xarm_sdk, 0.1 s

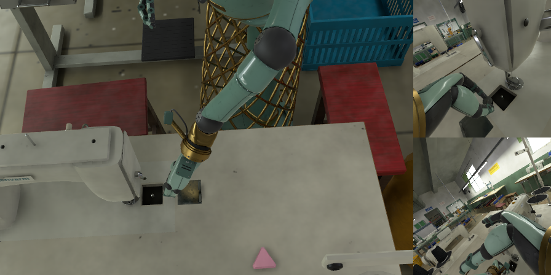R 341 115 397, 32 93 -18, 94 -33 1, 81, tips 13 -10 103, 18 89 104, 3 89 105. L 509 197 36, 20 -35 -92, -87 -50 1, 9, tips 14 -23 105, 13 -52 105, 6 -37 55. Camera 726 590 983, -33 -38 -86, -68 73 -6
right.set_servo_cartesian([341.4, 114.9, 396.7, 176.5, -79.7, 74.2])
right.set_gripper_position(850)
right.move_thumb(12.6, -10.2, 103.3)
right.move_index(17.8, 89.0, 104.3)
right.move_middle(3.4, 89.5, 105.3)
left.set_servo_cartesian([509.3, 197.2, 36.5, 179.7, -23.7, -60.1])
left.set_gripper_position(93)
left.move_thumb(13.7, -23.3, 104.8)
left.move_index(12.9, -52.1, 105.0)
left.move_middle(5.5, -37.4, 54.7)

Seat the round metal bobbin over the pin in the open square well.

right.set_servo_cartesian([341.1, 115.1, 396.8, 176.5, -79.8, 74.3])
left.set_servo_cartesian([521.5, 188.6, 30.1, 179.8, -24.2, -60.1])
left.set_gripper_position(3)
left.move_thumb(14.3, -29.2, 103.5)
left.move_index(13.8, -46.0, 103.3)
left.move_middle(5.5, -37.5, 55.1)
